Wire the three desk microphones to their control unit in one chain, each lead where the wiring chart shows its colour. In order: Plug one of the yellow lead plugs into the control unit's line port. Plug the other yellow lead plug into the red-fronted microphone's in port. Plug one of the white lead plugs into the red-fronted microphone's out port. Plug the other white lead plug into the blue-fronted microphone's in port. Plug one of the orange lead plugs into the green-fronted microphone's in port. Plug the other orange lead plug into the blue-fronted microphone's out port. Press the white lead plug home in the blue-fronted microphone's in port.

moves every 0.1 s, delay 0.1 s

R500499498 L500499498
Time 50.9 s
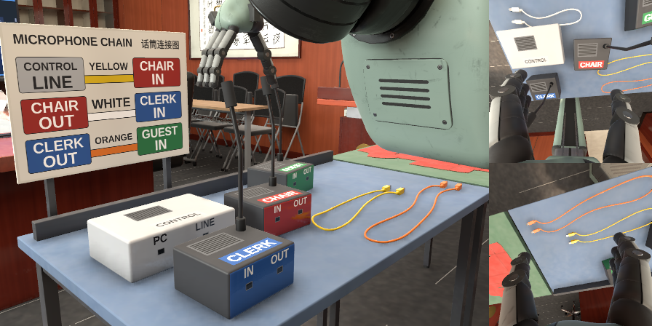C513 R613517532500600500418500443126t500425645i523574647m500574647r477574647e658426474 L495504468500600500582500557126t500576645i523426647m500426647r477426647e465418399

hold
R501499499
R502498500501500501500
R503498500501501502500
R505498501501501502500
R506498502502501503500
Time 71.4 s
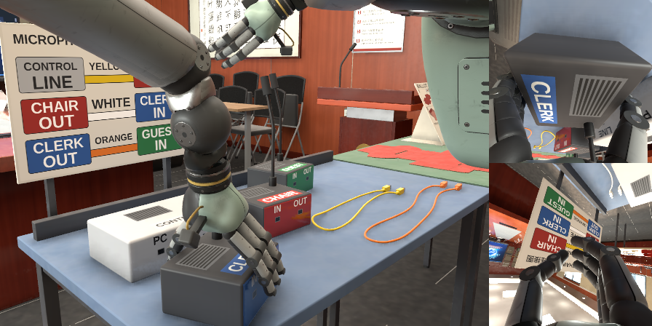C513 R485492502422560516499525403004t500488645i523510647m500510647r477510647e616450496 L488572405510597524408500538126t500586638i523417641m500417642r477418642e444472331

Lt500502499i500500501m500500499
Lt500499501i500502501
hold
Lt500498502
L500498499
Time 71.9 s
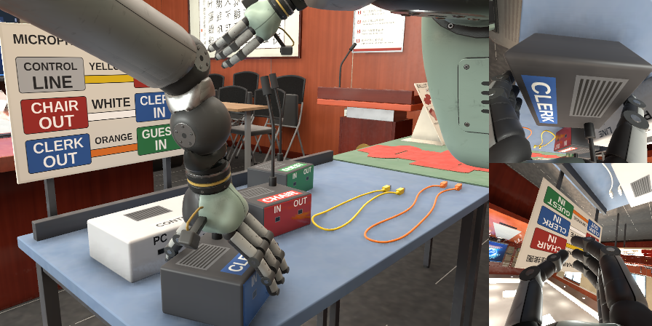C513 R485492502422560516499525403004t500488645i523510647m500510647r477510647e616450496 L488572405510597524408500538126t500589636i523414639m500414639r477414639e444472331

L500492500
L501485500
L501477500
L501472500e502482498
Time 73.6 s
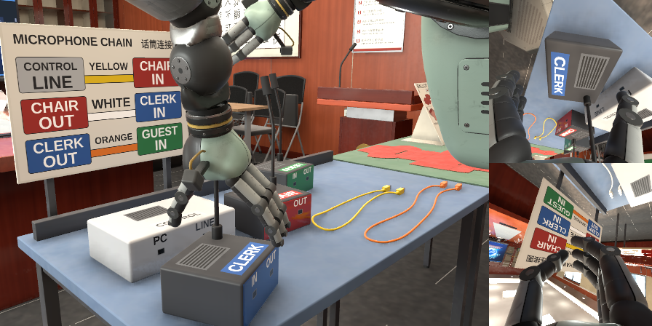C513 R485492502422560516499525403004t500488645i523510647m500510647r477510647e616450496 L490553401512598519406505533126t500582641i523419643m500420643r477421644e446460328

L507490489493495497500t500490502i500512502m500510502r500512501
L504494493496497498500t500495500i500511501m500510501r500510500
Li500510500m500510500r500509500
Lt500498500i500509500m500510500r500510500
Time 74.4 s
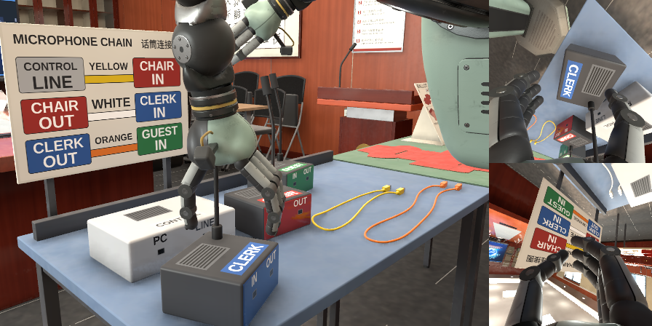C513 R485492502422560516499525403004t500488645i523510647m500510647r477510647e616450496 L493549397515598509404513525101t500565645i523446647m500446647r477449647e446457329

Lt500490500i500511500m500511500r500511500 B500498501
Lt500490500i500511500m500511500r500511500 B499493502
Lt500490500i500511500m500511500r500512500 B498485505
Lt500489500i500512500m500512500r500512500 B497478507
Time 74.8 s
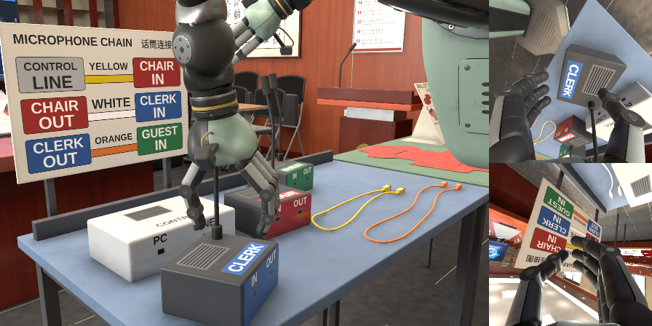C513 R485492502422560516500525403004t500488645i523510647m500510647r477510647e617450497 L493549397516598510404513525076t500553646i523460647m500459647r477462647e447457329

Lt500489500i500512500m500512500r500512500 B496470509
Lt500490500i500512500m500512500r500506500 B495464511
Lt500490499i500506499m500506499r500505499 B495458513
Lt500490499i500504499m500505499 B494452515
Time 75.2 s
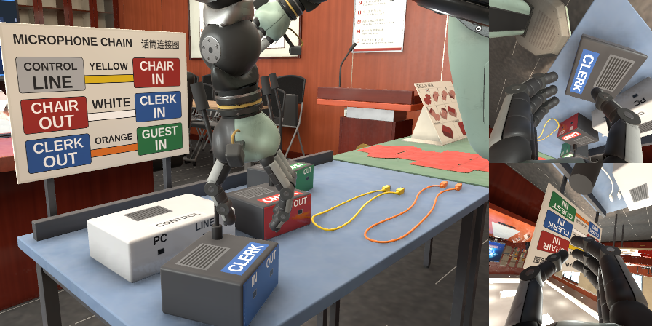C513 R491491507421560514502525403004t500488645i523510647m500510647r477510647e623450505 L503549402515598510403513523050t500542646i523474647m500473647r477475647e458457333

Lt500489500i500502500m500502500r500502500 B494448516
Lt500488500 B493442518
Lt500496499i500503500m500502500r500503500 B493437519
Lt500488496i500507498m500508498r500508498 B492433521
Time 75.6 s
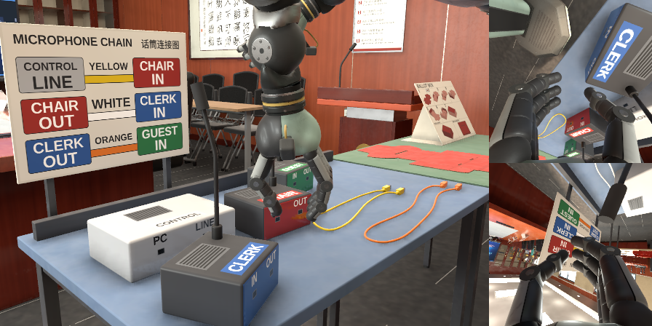C513 R502491516421560510507525404004t500488645i523510647m500510647r477510647e633450521 L518549412515598511402513518035t500530645i523478647m500477647r477477647e477457341

Lt500497500i500499500m500501500r500501500 B492431522
Lt500497500i500501500m500501500r500500499 B492430522
Lt500501502i500497501m500496501r500496501 B492430522
Lt500500501 B492427523
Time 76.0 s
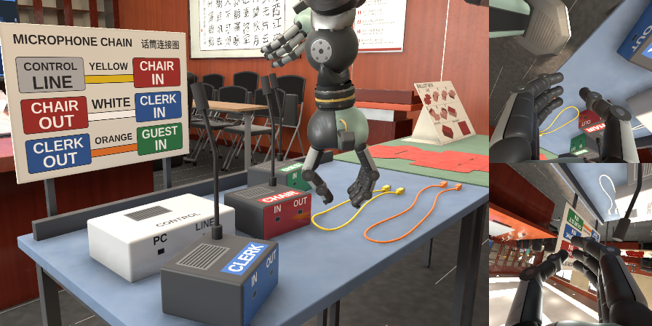C513 R514491527420560505512525404004t500488645i523510647m500510647r477510647e646450542 L536549424514598511402513512024t500523644i523480646m500481646r477481646e502457352

B492428522
Lm500499500 B492430521
B492433521
B492434521
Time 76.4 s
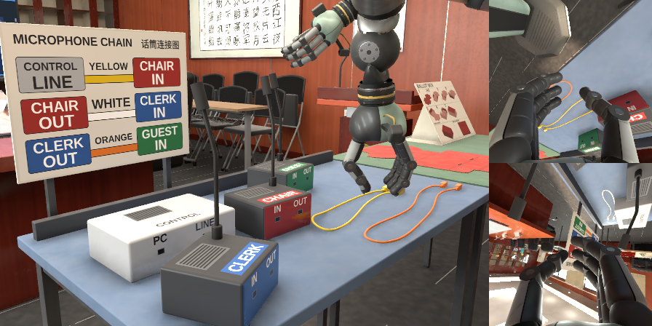C513 R529492544420560499519525405004t500488645i523510647m500510647r477510647e658450565 L559549443513598512401512505028t500524645i523479647m500478647r477478647e527457366

B493439519
B493441518
B494448517
B494452515
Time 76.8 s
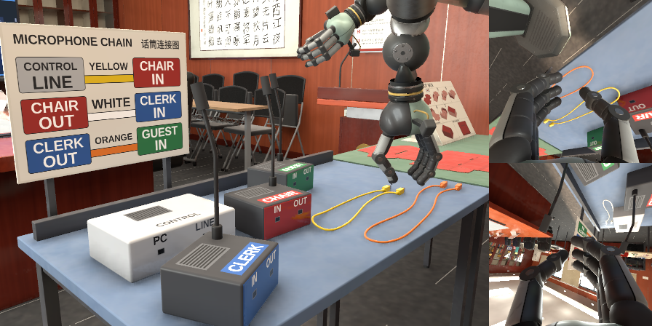C513 R539492557420560495525525407004t500488645i523510647m500510647r477510647e667450586 L575549458512598513401512499028t500524645i523479647m500478647r477478647e548457380

B495457513
B496464511
B496472509
B497478507
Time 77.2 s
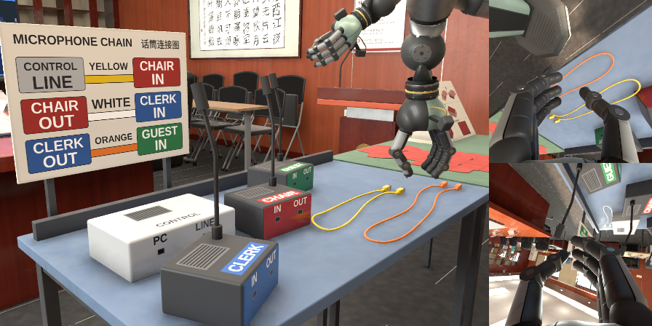C513 R546492567420560491529525408004t500488645i523510647m500510647r477510647e673450601 L586549469512598513401512495028t500524645i523479647m500478647r477478647e562457390

B498485505
B499493502
hold
hold
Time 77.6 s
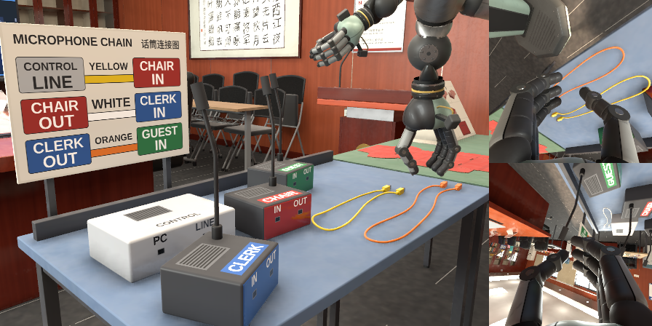C513 R549492570421560490530525408004t500488645i523510647m500510647r477510647e675450606 L590549473511598514401512493028t500524645i523479647m500478647r477478647e568457394

hold
hold
hold
L502501508501503499500
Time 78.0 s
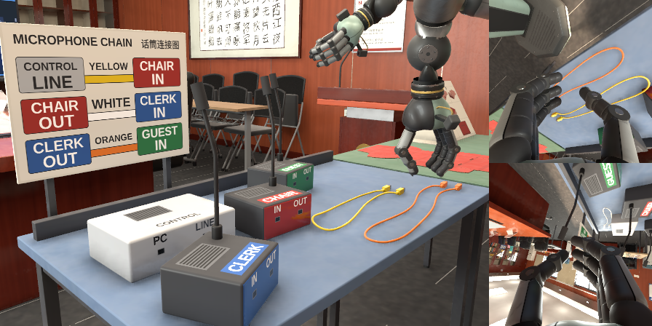C513 R548492570421560490530525408004t500488645i523510647m500510647r477510647e675450606 L590549473512598514401513493028t500524645i523479647m500478647r477478647e567457394

L502503517501506498500
L501506526502509496500
L501507534503512495500
L503508540503514495500
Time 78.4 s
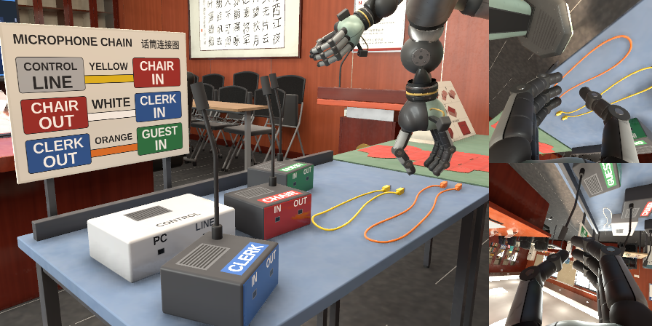C513 R549491570421560490530525408004t500488645i523510647m500510647r477510647e675450606 L590551480516598514401516502028t500524645i523479647m500478647r477478647e565458400

L505508544504516495500e492505545
L505508545504516494500e494506545
L504507544504516494500e497507546
L503506545504516494500
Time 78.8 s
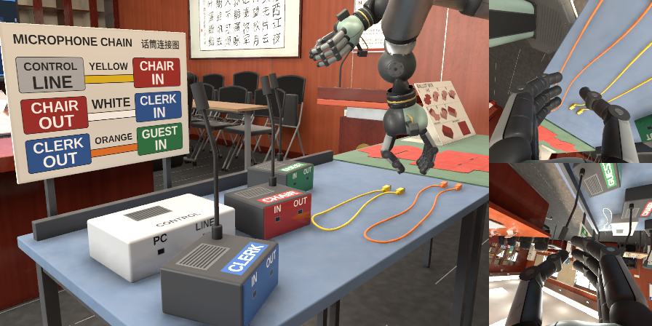C513 R548492570421560490530525408004t500488645i523510647m500510647r477510647e675450606 L592554498528595514406524525028t500524645i523479647m500478647r477478647e562460419

L503507544504515494500
L502508543504515494500
L501510540504515494500
L501511542506514495500
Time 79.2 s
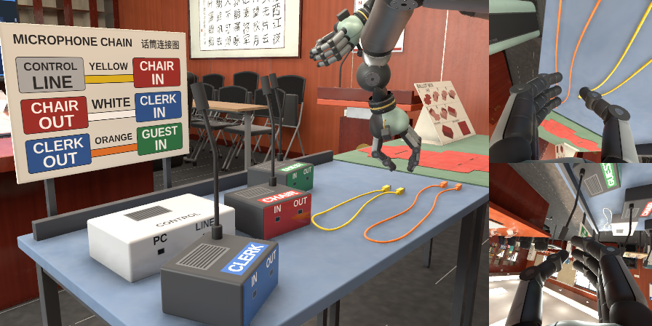C513 R549492570421560490530525408004t500488645i523510647m500510647r477510647e675450606 L594558518540591510418531548028t500524645i523479647m500478647r477478647e563464440

L501514544508512495500
L500515545509510495500
L500516546509509494500
L499517540507507495500
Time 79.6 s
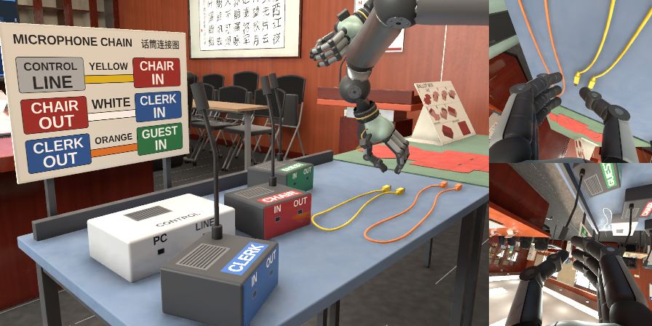C513 R549492570421560490530525408004t500488645i523510647m500510647r477510647e675450606 L594563535549587510430532564028t500524645i523479647m500478647r477478647e569470459

L499518531506505497500
L499519515504503499500
L500518503
L500510498
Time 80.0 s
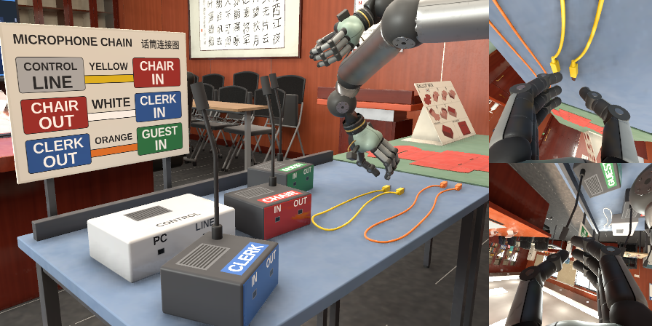C513 R549492570421560490530525408004t500488645i523510647m500510647r477510647e675450606 L594572552556582512440530574028t500524645i523479647m500478647r477478647e578478474

L501503498
hold
hold
L501499498
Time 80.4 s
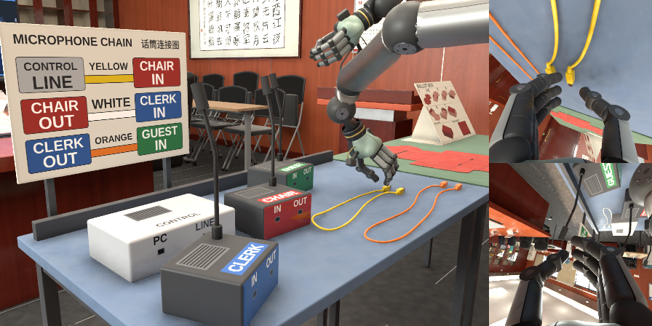C513 R549492570421560490530525408004t500488645i523510647m500510647r477510647e675450606 L594575552556582513440530574028t500524645i523479647m500478647r477478647e578480475

hold
Lt500490500i500489500m500489500r500509500
Lt500481497i500483502m500488500r500516494
Lt500481496i500483502m500488500r500516494
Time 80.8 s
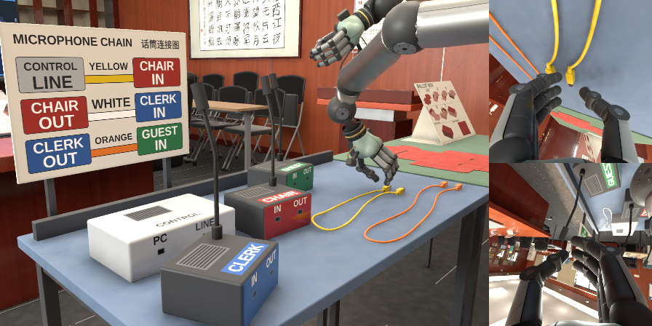C513 R549492570421560490530525408004t500488645i523510647m500510647r477510647e675450606 L594575551556582513440530574028t500522645i523476647m500476647r477480647e578480474

Li500483501m500492500r500515493
Lt500493498i500483500r500514492
Li500482499r500514492
Li500482498r500513491
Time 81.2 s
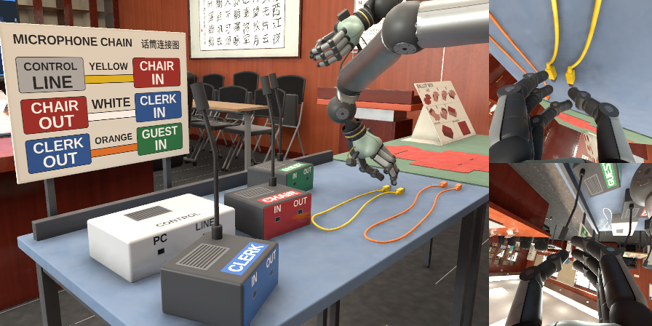C513 R549492570421560490530525408004t500488645i523510647m500510647r477510647e675450606 L594575551556582513440530574023t500504642i523454649m500464647r477500639e578480474

Li500483497r500512491
Li500483495r500508492
Li500483494r500505493
Li500486495r500503494
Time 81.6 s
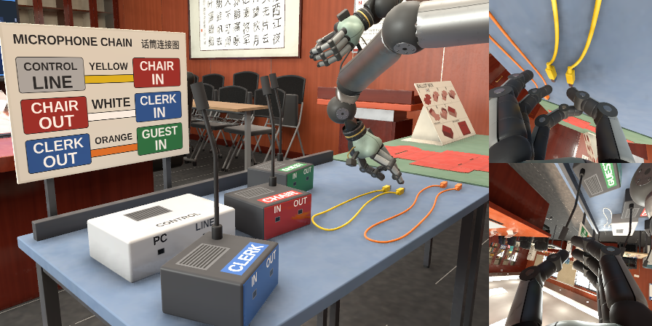C513 R549492570421560490530525408004t500488645i523510647m500510647r477510647e675450606 L594575551556582513440530574022t500503641i523433646m500463647r477515628e578480474

Li500491497r500503494
Li500494498r500502494
Li500494498r500502494
Li500495498r500501495
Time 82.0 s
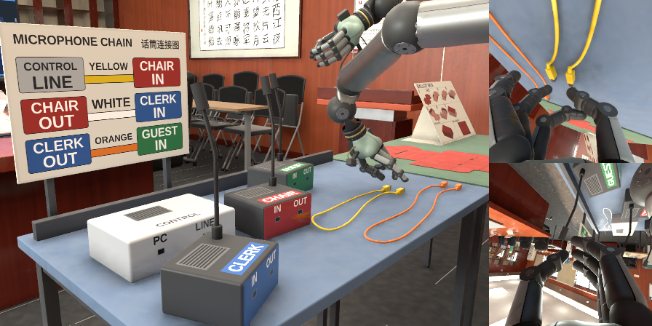C513 R549492570421560490530525408004t500488645i523510647m500510647r477510647e675450606 L594575551556582513440530574022t500503641i523419641m500463647r477518620e578480474

Li500495498r500501495
L501499498i500495498r500501495
Li500495498
Li500496498
Li500495498
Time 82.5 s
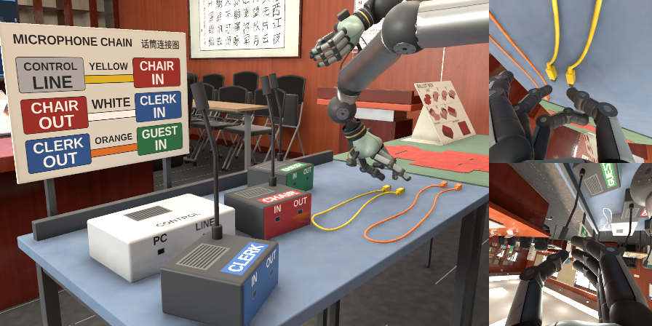C513 R549492570421560490530525408004t500488645i523510647m500510647r477510647e675450606 L594575551556582513440530574022t500503641i523409637m500463647r477520612e578480474

Li500495497
L499503498501500500500i500496498
L497510499501501499500
L498515500501502499500
L501516500
